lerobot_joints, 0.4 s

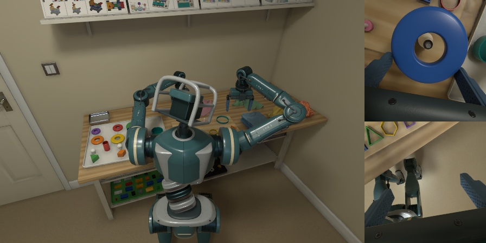R joints 0 122 39 114 -43 106 -138, 285 -303 289, 0 0 -100, 0 -100 0, 110. L joints 108 6 -94 56 -64 102 -111, 515 15 165, -17 -5 -98, -30 95 0, 102. Torso joints 251. Base. Camera -686 -4 909, 81 1 -59, 1 -100 -1
{"right_j1.pos": 0.1, "right_j2.pos": 122.1, "right_j3.pos": 38.8, "right_j4.pos": 113.9, "right_j5.pos": -43.3, "right_j6.pos": 105.7, "right_j7.pos": -137.6, "right_grip.pos": 100, "left_j1.pos": 108.0, "left_j2.pos": 6.1, "left_j3.pos": -94.2, "left_j4.pos": 55.9, "left_j5.pos": -64.2, "left_j6.pos": 101.9, "left_j7.pos": -110.5, "left_grip.pos": 93, "t1.pos": 251.4, "forward.pos": 0.0, "left.pos": 0.0, "turn_left.pos": 0.0}

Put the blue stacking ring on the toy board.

{"right_j1.pos": 0.1, "right_j2.pos": 122.1, "right_j3.pos": 38.8, "right_j4.pos": 113.9, "right_j5.pos": -43.3, "right_j6.pos": 105.7, "right_j7.pos": -137.6, "right_grip.pos": 100, "left_j1.pos": 106.9, "left_j2.pos": 6.3, "left_j3.pos": -94.6, "left_j4.pos": 57.0, "left_j5.pos": -64.8, "left_j6.pos": 100.5, "left_j7.pos": -110.1, "left_grip.pos": 88, "t1.pos": 251.4, "forward.pos": -0.2, "left.pos": 0.1, "turn_left.pos": 0.0}
